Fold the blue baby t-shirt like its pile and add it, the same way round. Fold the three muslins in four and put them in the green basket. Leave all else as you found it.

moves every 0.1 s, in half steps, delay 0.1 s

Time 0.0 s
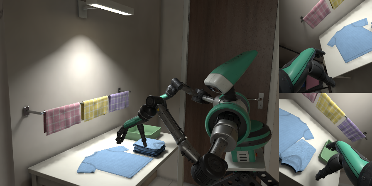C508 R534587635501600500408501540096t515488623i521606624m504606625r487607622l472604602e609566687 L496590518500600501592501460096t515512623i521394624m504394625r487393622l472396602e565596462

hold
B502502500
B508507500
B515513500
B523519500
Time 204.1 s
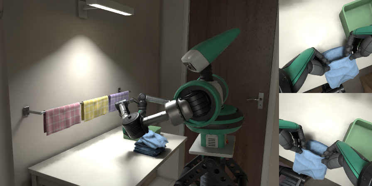C508 R513615639549559435443577527001t515537624i522552626m503554626r487547622l472549609e587579667 L501614616581559501557422472001t516464625i523447627m503449626r488453622l472451609e498574525

R496504502 L496506502
hold
hold
R500500500
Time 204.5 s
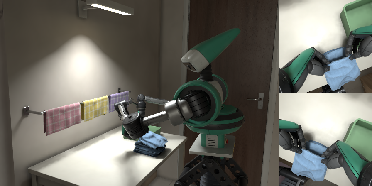C508 R512616639549558435444578528001t515537624i522552626m503554626r487547622l472549609e586579666 L500615617581559501557422473001t516464625i523447627m503449626r488453622l472451609e498574526

R500500500
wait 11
L500500500500500497500
hold
L500500500500500500500
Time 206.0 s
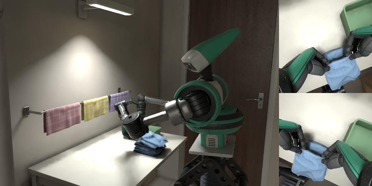C508 R512616639549558435444578528001t515537624i522552626m503554626r487547622l472549609e586579666 L500615617581558501556422473001t516464625i523447627m503449626r488453622l472451609e498574527

hold
hold
R499502502498502499500 L497500500
R496504502 L496504502498502499500
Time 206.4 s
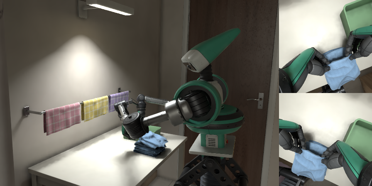C508 R512616639549558435444578528001t515537624i522552626m503554626r487547622l472549609e586579666 L500615617581558501556422473001t516464625i523447627m503449626r488453622l472451609e498574527

R496504502498502499500 L495506503
R495506503498502499500 L493506505500504497500
R495508503500504497500 L492506503
R493508505 L490508505498502499500
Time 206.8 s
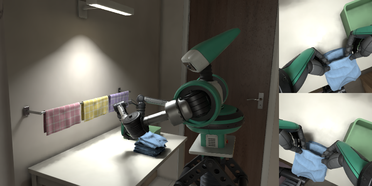C508 R511618640549557434445579528001t515537624i522552626m503554626r487547622l472549609e585579665 L499616617582557499554421472001t516464625i523447627m503449626r488453622l472451609e499574529

R492508503498504499500 L490508505498504499500
R492508503498504499500 L490508505498504499500
R495510503500504497500 L490510505498502499500
R495508503500504497500 L490510505498502499500
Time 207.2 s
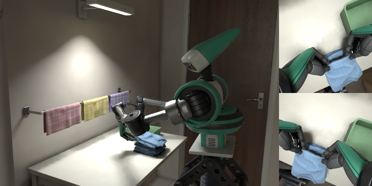C508 R509619641548556432447580528001t515537624i522552626m503554626r487547622l472549609e584580665 L497618618583556497553420471001t516464625i523447627m503449626r488453622l472451609e500573532

R495508503 L490508505500504497500
R495506503498502499500 L492506503
R495506503 L493504502498502499500
R496504502498502499500 L496504502
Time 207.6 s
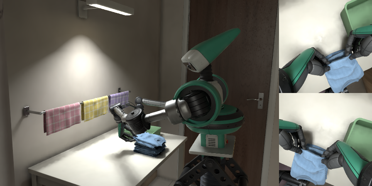C508 R508621641547555431449581529001t515537624i522552626m503554626r487547622l472549609e582580664 L495620619584555495551419471001t516464625i523447627m503449626r488453622l472451609e501572535

hold
hold
hold
Rt505534483i497481491m502491495r500502500l500502500 Lt500481493i497510496m501505497r500498500l500498500
Rt502515494i498495497m501501498r500508500l499509501 Lt499493496i498500498m501496498r500492500l499492501
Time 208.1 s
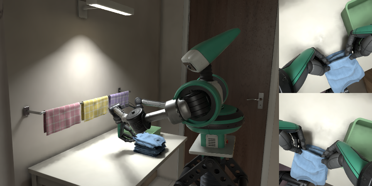C508 R507621642547554430449581529001t515537624i522553626m503554626r487547621l472549609e582580664 L495620620584555494551419471002t516464625i522447627m503449626r488452621l472450609e501571537

Rt501495499i499512500m501511499r499520502l499519501 Lt499506499i499489500m501489499r499480502l500482500
Rt500489500i499512499m500512500r500515501l500515500 Lt499510499i500488499m501488499r500485501l500484500
Rt500486501i500513499m500511500r501508499l501508499 Lt499511500i500488499m500487500r501492499l501491499
Ri500507500m500505501r501505499l501505499 Li500494499m500493500r501496499l501495499
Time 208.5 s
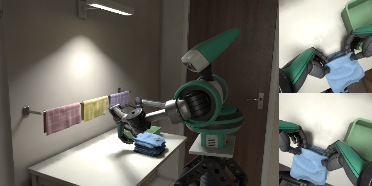C508 R507621642547554430449581529018t515531624i521563625m504564625r487563622l472566610e582580664 L495620620584555494551419471019t515471624i521436626m504437625r487436623l472434610e501571537

Rt500497500i500503500r500505499 Lt500502500i500498500m500497500
Ri500499500m500503501r500503500 Lm500501500
Ri500499500m500503500 Lt500499500
Rm500503500
hold
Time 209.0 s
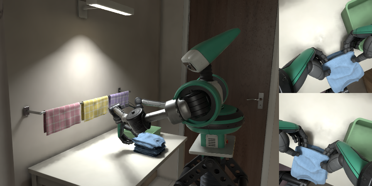C508 R507621642547554430449581529027t515526624i521567625m504568625r488567621l472570609e582580664 L495620620584555494551419471027t515474624i521432625m504433625r488433622l473431609e501571537

hold
R498500499502500501500m500501501 L499498502502500501500
R497500500503500503500t500501500i500499500r500498500l500498500 L495498503503500503500
R495498503503500505500t501506499i500497499m500499500r500495500l500495500 L492498503503500505500
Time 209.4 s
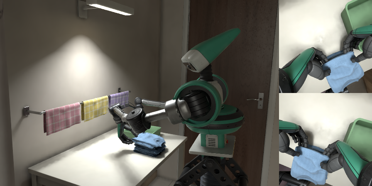C508 R507622642546555431449580530027t515526624i521567625m504569626r488567621l472570609e582580664 L494620620583555495552420470026t515474624i521432625m504433625r488433622l473431609e501571536

R489498506505500510500t500504499 L490498505505500510500
R485496508507500514500i500498500 L486498507508500512500
R485496508507500514500t500501500l500498500 L484496510508500512500
R483492507508500515500t500496501i500503501r500505500l500505500 L484492510508500515500e491490489
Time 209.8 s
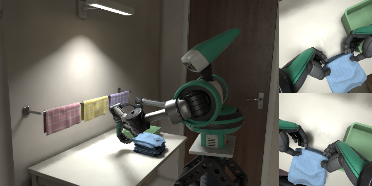C508 R504621643542561433443575533021t515530623i521565625m504568625r488563621l472565609e582580664 L492620621579561497557424467026t515474624i521432625m504433625r488433622l473431609e501571535

R484488510511500518500 L484488510510500519500
R484482510511500520500i500502500 L483482507511500520500
R486476507513502522500 L486476507513500522500
R489474504511500520500 L487476502511500520500
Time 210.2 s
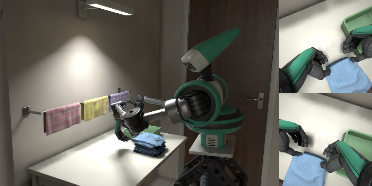C508 R501619645534571438434565538026t515527624i521567625m504568625r488568621l472570609e585579665 L488618623571571502566435462026t515474624i521432625m504433625r488433622l473431609e499570532

R495480503508498515500 L490480499508500515500
R496484502506498511500 L493482496505500512500
R496482502508498512500 L491482492505500512500
R496478502509498514500 L491480489505500515500
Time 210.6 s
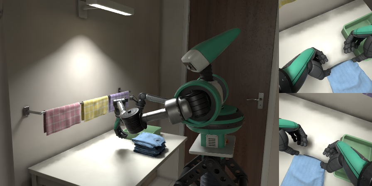C508 R499615646526579444426553542026t515526624i521567625m504568625r488568621l472570609e588578667 L485613623561579506574447458026t515474624i521432625m504433625r488433622l473431609e496569526

R497476503511496515500 L491476486507500517500
R497474503512496516500 L489472485507500519500
R497472503512496516500 L486472483507500519500
R496470502514496517500 L485470481507500522500
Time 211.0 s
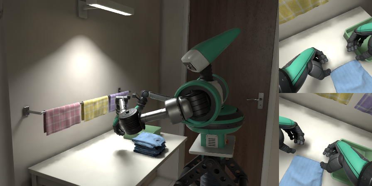C508 R498610647518586452420541544026t515526624i521567625m504568625r488568621l472570609e592576669 L482608620550586511580459456026t515474624i521432625m504433625r488433622l473431609e493568520

R496468502515498519500 L484468478507500522500
R497466500517498517500 L484466476507500522500
R499466502517498517500 L484464473506500524500
R497464500517498517500 L482464471505500525500
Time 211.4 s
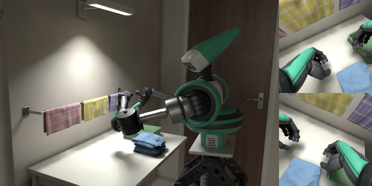C508 R497604648509592462415527546026t515526624i521567625m504568625r488568621l472570609e594575670 L479603616537592515585473455026t515474624i521432625m504433625r488433622l473431609e492566514

R499466502517498517500 L482466471503500524500e490480462
R500466500518498516500 L482468469503502524500
R500468500518500516500 L481466467502502523500
R498468499517500514500 L484468467500502521500
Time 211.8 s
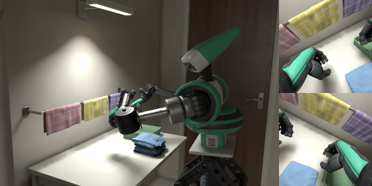C508 R496596649496597476412508547026t515526624i521567625m504568625r488568621l472570609e598572672 L474595609518597518588492454026t515474624i521432625m504433625r488433622l473431609e489562504

R498470499516500512500 L484470470501500520500
R500472500515500510500 L485474471500500518500
R500476500515500510500 L487476473498502517500
R500478500512500511500 L487480475500502516500
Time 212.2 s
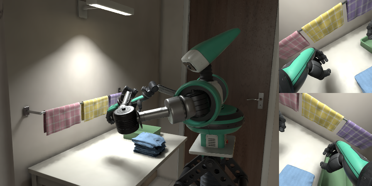C508 R495591649488598487412496548026t515526624i521567625m504568625r488568621l472570609e599571672 L470589603504598518588505453026t515474624i521432625m504433625r488433622l473431609e489560498

R500482500509500508500 L490482478499500513500
R500488500506500505500 L495486485499500507500
R500494500
hold
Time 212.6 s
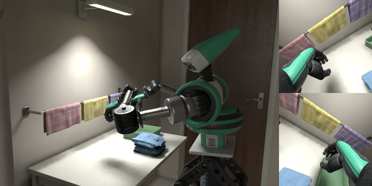C508 R495588649484598492412490547026t515526624i521567625m504568625r488568621l472570609e599570673 L468587599498598518588510453026t515474624i521432625m504433625r488433622l473431609e489559495

L499500502
hold
B503500500
B511499500
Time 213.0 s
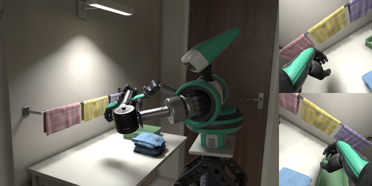C508 R495588649484598492412490547026t515526624i521567625m504568625r488568621l472570609e599570673 L468587600498598518588510453026t515474624i521432625m504433625r488433622l473431609e489559495

B520498500
L495504503500500500500 B525498500
B524498500
L497502500 B518499500
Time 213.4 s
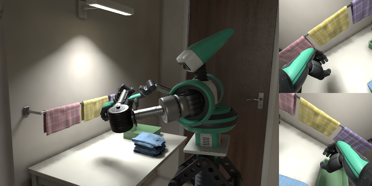C508 R487588653484598491412490547026t515526624i521567625m504568625r488568621l472570609e593570676 L461587604498598518588510453026t515474624i521432625m504433625r488433622l473431609e483559498

hold
R511492494502500501500
hold
hold
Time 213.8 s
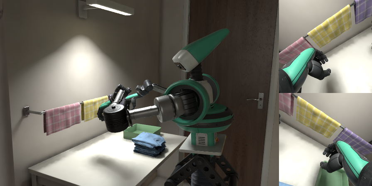C508 R485588654484598492412489547026t515526624i521567625m504568625r488568621l472570609e589570678 L458586604498598518587511453026t515474624i521432625m504433625r488433622l473431609e479559500

hold
hold
hold
hold
